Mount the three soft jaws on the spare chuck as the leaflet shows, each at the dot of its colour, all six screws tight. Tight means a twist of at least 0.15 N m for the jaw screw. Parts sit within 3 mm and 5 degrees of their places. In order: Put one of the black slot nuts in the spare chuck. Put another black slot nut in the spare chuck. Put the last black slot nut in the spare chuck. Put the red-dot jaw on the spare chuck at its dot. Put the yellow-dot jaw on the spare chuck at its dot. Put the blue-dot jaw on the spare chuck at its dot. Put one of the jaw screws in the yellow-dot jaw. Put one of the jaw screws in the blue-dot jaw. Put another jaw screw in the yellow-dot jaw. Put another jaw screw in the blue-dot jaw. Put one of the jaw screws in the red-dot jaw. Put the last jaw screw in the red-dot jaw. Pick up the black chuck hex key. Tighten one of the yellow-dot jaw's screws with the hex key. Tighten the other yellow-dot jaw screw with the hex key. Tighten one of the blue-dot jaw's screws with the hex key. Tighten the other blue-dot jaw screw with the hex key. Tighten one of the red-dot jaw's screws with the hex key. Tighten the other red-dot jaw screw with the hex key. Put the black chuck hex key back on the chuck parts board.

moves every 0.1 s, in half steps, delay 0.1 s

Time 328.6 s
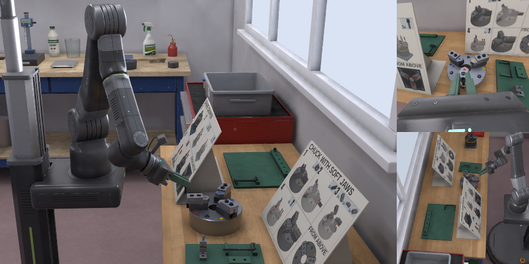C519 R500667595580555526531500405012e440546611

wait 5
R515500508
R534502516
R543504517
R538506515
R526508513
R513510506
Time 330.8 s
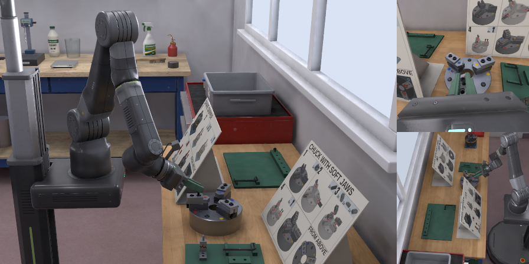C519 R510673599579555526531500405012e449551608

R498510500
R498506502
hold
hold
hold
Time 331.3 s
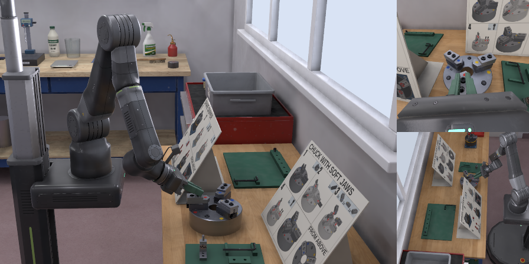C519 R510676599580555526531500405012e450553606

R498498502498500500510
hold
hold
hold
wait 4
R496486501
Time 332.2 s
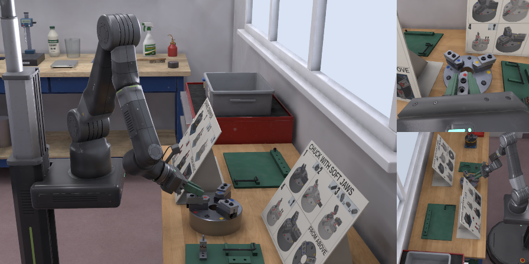C519 R510676599579555526531499405022e450553606

R498472502
R525470521500498500500
R560478543498494502500
R588488559497488504500
R602496567497484506500
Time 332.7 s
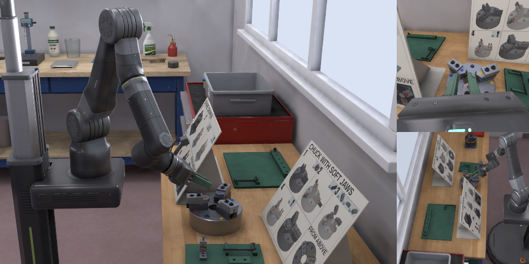C519 R521670606577557529536499407022e453549616

R604502571497480506500
R604504573495478507500
R605504575495478505500
R603504577497476504500
R595506582497474504500
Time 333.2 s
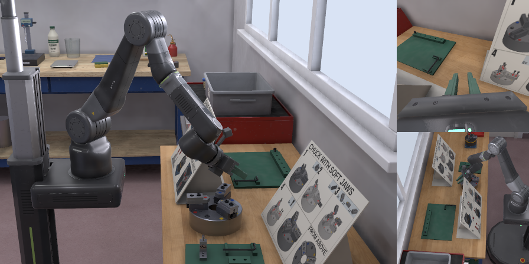C519 R551672625566563541554498416022e471554628

R592506587497472504500
R585506594499472504500
R576506601500472502500
R567504608502472502500
R559504615502472500500
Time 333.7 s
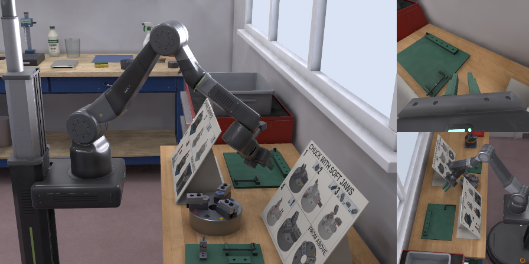C519 R572674648552565555573500431022e484561637

R548504621502470500500
R538504624504470499500
R530504625506472497500
R523504628506474497500
R515504629508476497500
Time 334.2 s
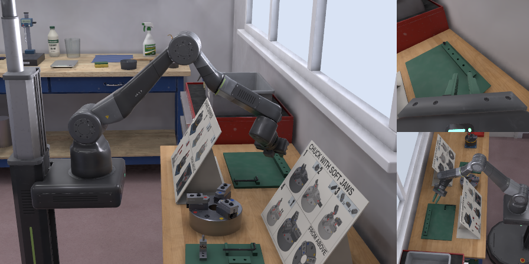C519 R585676685534563570590502456022e497573654

R509506630507476495500
R509508630507478495500
R509512630509480495500
R510522624509482495500
R508530612508484497500
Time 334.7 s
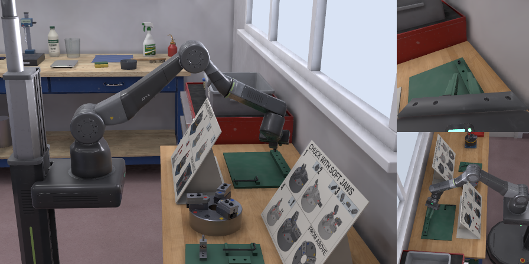C519 R588680720521556580597500475022e504584670

R505540584506490497500
R502542550
R501526520
hold
R500498498
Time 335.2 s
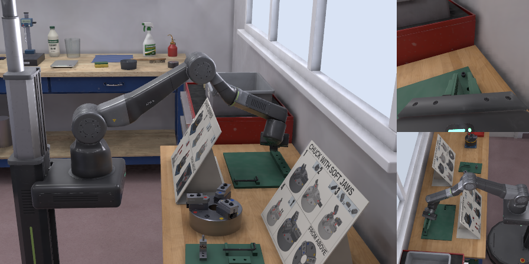C519 R590688733517554582598500479022e508593677

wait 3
R498498498
hold
hold
R500506518
R505514536
R505518536
R503514522
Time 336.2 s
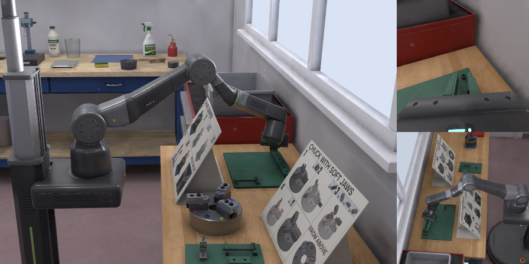C519 R591690738518554582598500479022e509597680

R499510508
R498506500
R498504498
hold
hold
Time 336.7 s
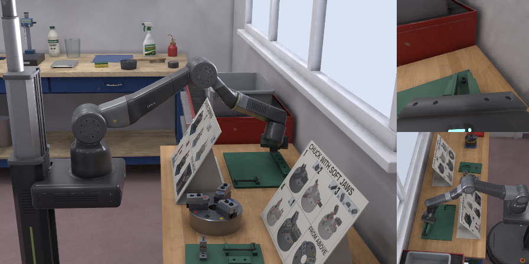C519 R591693740518554582598500479022e510599681

hold
hold
R498496498
R498496496
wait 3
R498498498500500500478
hold
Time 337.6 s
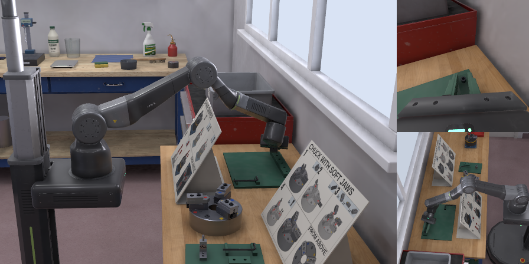C519 R591692739518554582598500479022e509598681

hold
hold
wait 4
R498488500
R498478500
R498464498
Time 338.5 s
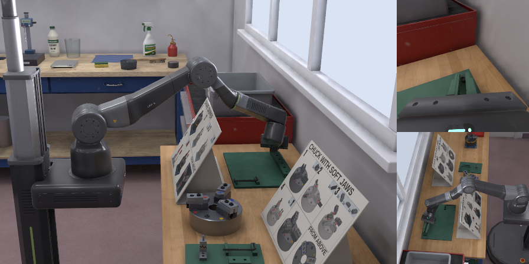C519 R591691739518554582598500479012e509597681

R497456492
R491450465500502500500
R485446429498504500500
R479446398496508502500
R477448382495510505500
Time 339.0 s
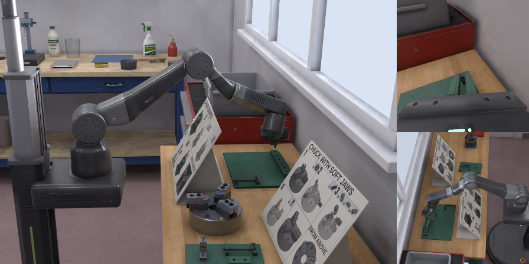C519 R589679729520555581597500476012e504584673

R476452376494514503500
R476454374494516503500
R475456372492516503500
R475456372492516503500
R473456372494518503500
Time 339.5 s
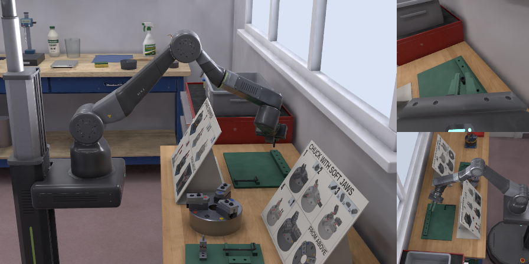C519 R582666695529560575593501463012e493567657

R471456373494520503500
R466454375494522503500
R458454378494522503500
R449454384496522501500
R441454389496522501500
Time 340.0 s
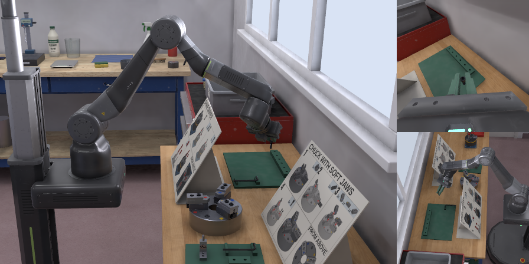C519 R572654661541564565584501446012e477554644

R432452394498524500500
R424452399498524500500
R415452406498524500500
R410452413498522498500
R403454420500522498500
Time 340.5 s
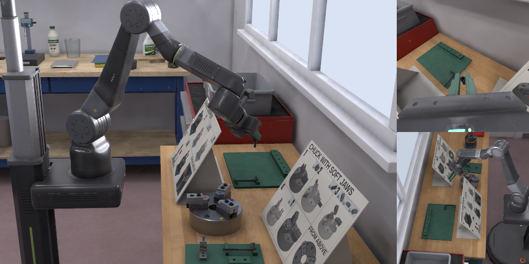C519 R552642634555565553570499428012e454542639

R397454425502522498500
R394454429501522496500
R392456431501522496500
R392466431501520496500
R392478431503520496500
